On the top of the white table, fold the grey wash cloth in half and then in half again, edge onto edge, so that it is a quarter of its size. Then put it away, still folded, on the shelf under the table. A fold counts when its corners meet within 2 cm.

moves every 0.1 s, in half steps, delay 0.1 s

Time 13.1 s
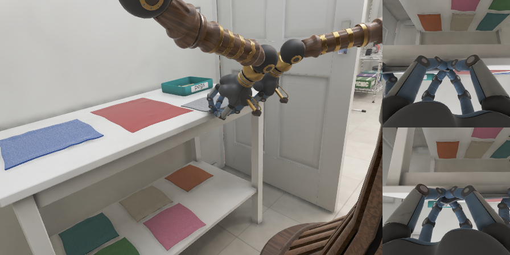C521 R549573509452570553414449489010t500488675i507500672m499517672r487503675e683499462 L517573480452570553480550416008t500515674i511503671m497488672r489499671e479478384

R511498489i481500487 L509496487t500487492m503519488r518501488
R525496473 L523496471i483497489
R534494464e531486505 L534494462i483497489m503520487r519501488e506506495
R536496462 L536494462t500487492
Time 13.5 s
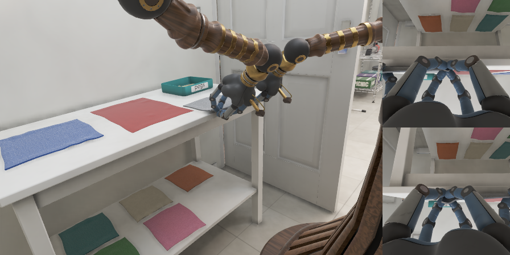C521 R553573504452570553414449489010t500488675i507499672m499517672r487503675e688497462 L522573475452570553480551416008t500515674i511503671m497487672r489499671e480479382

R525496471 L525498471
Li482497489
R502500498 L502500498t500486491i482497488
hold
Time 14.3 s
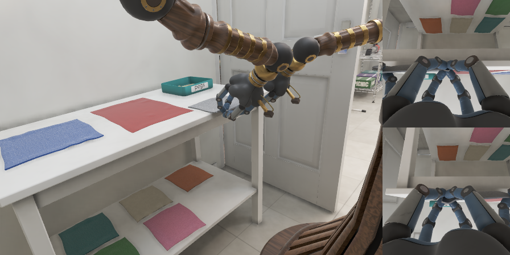C521 R557572501452570553414449489010t500488675i507499672m499517672r487503675e691495462 L525572472452570553480550416007t500514674i511504672m497487673r489499672e481480382

hold
Li481496488m502521486r520501487
hold
hold
Lt500485491i481496487
hold
hold
Lm503522485r521501486
hold
Lt500485490i480496487
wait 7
R497484506493500493500 L496480502489500491500
R491468511484500486500 L491462507480500482500
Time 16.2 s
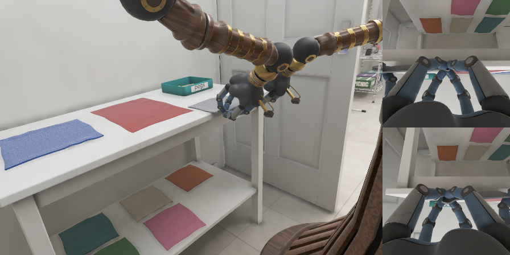C521 R557572501453571553414450489010t500488675i507499672m499517672r487503675e691495462 L525572472453571552481550415007t500514675i510504672m497488673r489499673e481480382

R487462511480500484500 L483458514475500476500
R484464516480502482500 L480460518473500477500
R482466518480502482500 L478458522473500477500
R480468520482500482500 L476460525473502477500i480496486
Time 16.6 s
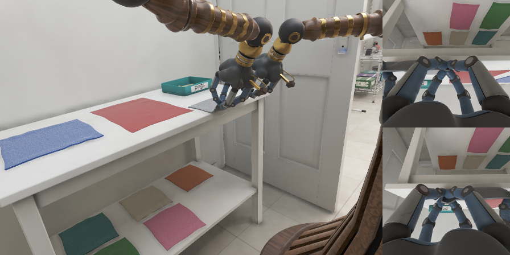C521 R554565504463583542408460497010t500488675i507499672m499517672r487503675e685498464 L522564475466586537488535407007t500514675i511504673m498488673r490499672e473473382

R478472524482500482500 L473464529473502477500e469458527
R475476527480502482500 L469468531473500477500e473460533
R473480531480502484500 L467474534473500477500e480464536
R471484531482502484500 L466478536473502477500e484468540
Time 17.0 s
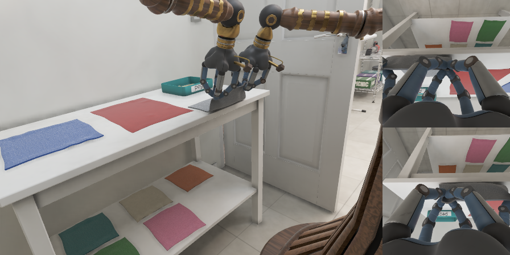C521 R548559510475593527404474502010t500488675i507499672m499517672r487503675e665504461 L515557482484597517493516402007t500514675i511504673m498488673r490499672e466463389

R469488533482502482500r526497483 L464484540475502476500e489470545
R468492536482502484500 L462490540475500476500
R468496536484502486500 L459496545475502476500
R467502534486502485500i480501486 L457502549476502478500
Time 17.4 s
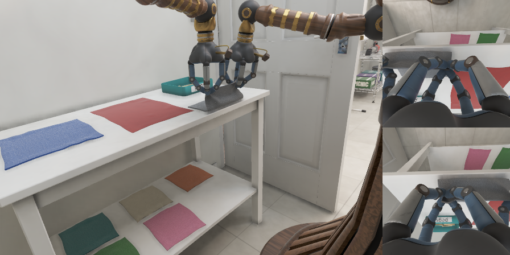C521 R541558517486598515401485506010t500487675i507499672m499517672r487503675e646507458 L508555489499600500493500400007t500515675i511504673m498488673r490499672e465458397

R473508529489502489500t500516490 L457512549478502480500
R476514525493502491500 L460522542480502482500t500484490
R482518522495502492500 L473526531487500487500
R488518517495502494500r526497482 L482528522493500493500
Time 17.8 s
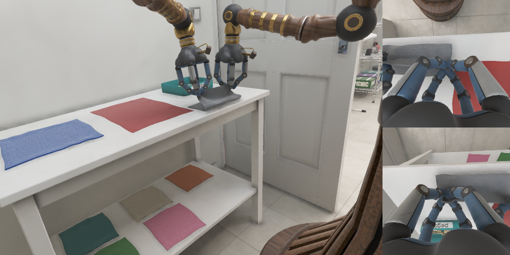C521 R535561523495600506400494508009t500488675i507499672m499517672r487503675e621505455 L499560499515597482490483402007t500515675i511504673m498488673r490499672e471457415

R489520511t500516489 L486530516496500496500i479496485e524502540
R493522509498500498500 L489530511496500498500t500486491i481496487m502519488r518501488e524500536
R498514504t500511494i487501492m501486494r519497489 L495518507t500490494i487496492m502514492r513501493
R500500502t500498500i503501501m501498502r502497499 L498502502502500502500t500492495i490496494m502511494r510501495
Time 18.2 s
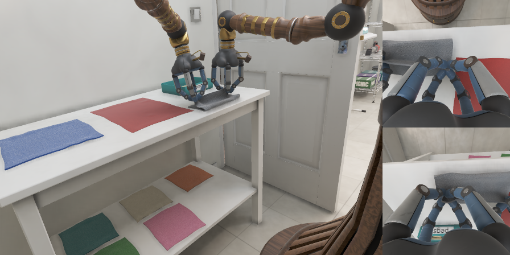C521 R533566525497600503400497508009t500488675i507499672m499517672r487503675e615504456 L497566502518596478490480403007t500515675i511504673m498488673r490499672e475457421

R496476504t500484503i520501506m501511506r485497503 L494476503507500505500t500499498i498496498m502503498r502501499
R491454511t500482502i528501506m501519506r477497504e464490498 L493454507511500511500t500511501i513496502m502488503r486501503
R486446522t500476502i532501505m501524504r472498503 L489444507515500512500t500519503i523496505m502477505r475501506
R483446530t500487501i517500502m500513502r484499502 L483444506518500514500t500520503i524497505m501476505r473501506
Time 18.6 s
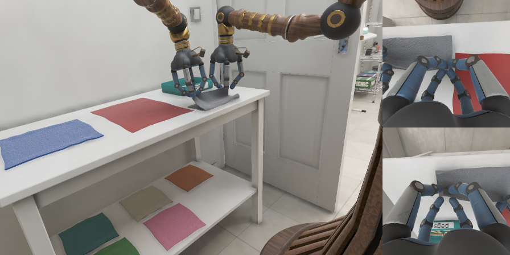C521 R531559528496600504400496508037t500472678i527500678m500529678r472500678e612503455 L495559504513598485490486401018t500521676i517502674m500483674r485499674e473455418

R480444542t500494501i506500500m500505500r495500500 L477444507520500518500t500513502r483500504
R481446548i498500500m500499500 L479446506522500518500t500504500i507500501m500493501r493500501e466474465
R489466531 L488466503513500511500
R497488510
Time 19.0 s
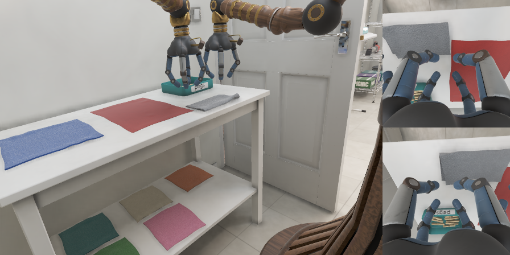C521 R527548537496600503400496508055t500463679i538500679m500538679r462500679e600499458 L489548506500600500491500400055t500537679i537500679m500463679r463500679e464450409

R502498500
R504498500 L504498500
R504502500502498500500t500498500i503500500m500503500r498500500
R503516508502488496500t500495500i506500500m500505500r495500500
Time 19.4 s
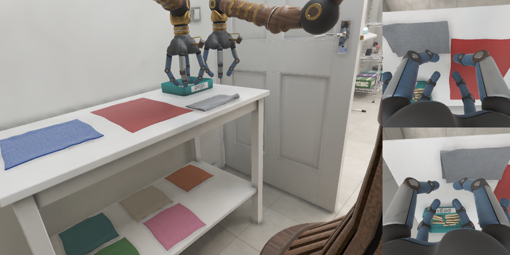C521 R527547537497600504400496508054t500463679i537500679m500537679r463500679e598498459 L489548506500600500491500400054t500537679i537500679m500463679r463500679e463449408

R503530514501476492500
R504536518503470492500
R506536519503470492500
R506536517503470492500
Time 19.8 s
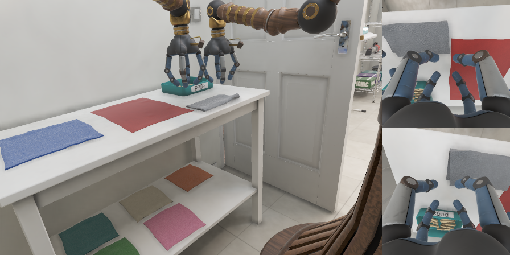C521 R528556541503600505401503486064t500458679i542500679m500542679r458500679e597497462 L489548506500600500491500400054t500537679i537500679m500463679r463500679e464449409

R506536517503470494500
R504536516503472494500
R503534514503476494500
R503528508502484496500
